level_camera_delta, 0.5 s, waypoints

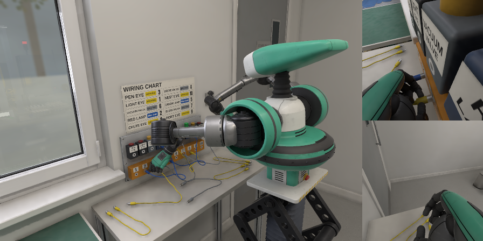R 238 383 1275, -6 85 53, 99 0 10, 10, tips 17 29 106, 17 65 108, 6 43 74, -10 40 66, -21 39 59. L -165 581 1113, -21 88 43, 69 -18 71, 0, tips 14 -36 106, 18 -57 108, 6 -45 63, -10 -43 56, -22 -42 51. Base. Camera 666, -1 27 96, 100 5 0

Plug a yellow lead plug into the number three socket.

R499501501500500500501t500500500i500500500m500500500r500500500l500500500 L495498506500500500499t506479486i505521485m500500500r500500500l501500500 B500500500
